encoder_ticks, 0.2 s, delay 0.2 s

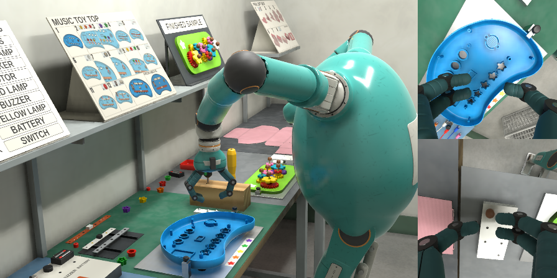R joints 69 105 -99 118 87 -49 -77, 282 -470 51, 0 0 -100, -25 97 0, 22, tips 0 -20 130, 12 19 131, -12 19 130. L joints 109 102 -125 136 -95 60 -90, 278 361 123, 0 0 -100, -78 -63 0, 44, tips 0 31 129, 12 -30 130, -12 -30 131. Torso joints 485. Base. Camera -385 1658 677, 44 -86 -25, -89 -45 -3
2832,3244,925,3396,3041,1490,1177,22,0,-20,130,12,19,131,-12,19,130,3288,3208,624,3593,965,2726,1021,44,0,31,129,12,-30,130,-12,-30,131,485,0,0,2048

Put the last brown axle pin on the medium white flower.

2802,3217,912,3387,3003,1526,1206,22,0,-21,130,12,20,131,-12,19,131,3288,3208,623,3593,965,2726,1021,44,0,30,129,12,-29,130,-12,-29,130,485,0,0,2048
